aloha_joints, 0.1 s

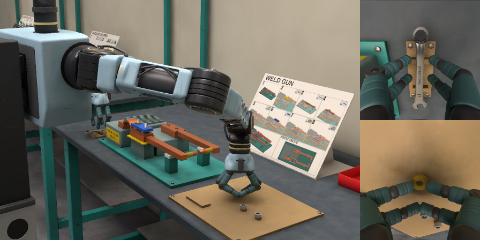R joints 81 62 -110 93 -99 72 -104, 437 -369 2, -11 -13 -99, 75 -66 0, 15, tips 19 -16 109, 19 15 109, -19 6 108, -19 -6 108. L joints 97 72 -122 92 -89 65 103, 449 426 40, 0 0 -100, 11 99 0, 27, tips 19 22 131, 19 -22 131, -19 -22 131, -19 22 131. Torso joints 767. Base. Camera -527 -1288 611, 61 75 -27, 78 -63 1
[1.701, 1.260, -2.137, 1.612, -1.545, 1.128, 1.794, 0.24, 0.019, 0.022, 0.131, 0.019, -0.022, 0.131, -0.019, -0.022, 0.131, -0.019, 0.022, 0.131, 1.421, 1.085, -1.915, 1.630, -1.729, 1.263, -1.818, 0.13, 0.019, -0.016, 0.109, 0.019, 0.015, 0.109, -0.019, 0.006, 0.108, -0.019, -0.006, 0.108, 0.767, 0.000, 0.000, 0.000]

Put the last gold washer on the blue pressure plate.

[1.701, 1.261, -2.137, 1.613, -1.546, 1.128, 1.795, 0.25, 0.019, 0.022, 0.131, 0.019, -0.022, 0.131, -0.019, -0.022, 0.131, -0.019, 0.022, 0.132, 1.502, 1.146, -1.876, 1.713, -1.702, 1.375, -1.820, 0.00, 0.019, -0.012, 0.107, 0.019, 0.010, 0.106, -0.019, 0.004, 0.106, -0.019, -0.004, 0.106, 0.767, 0.000, 0.000, 0.000]
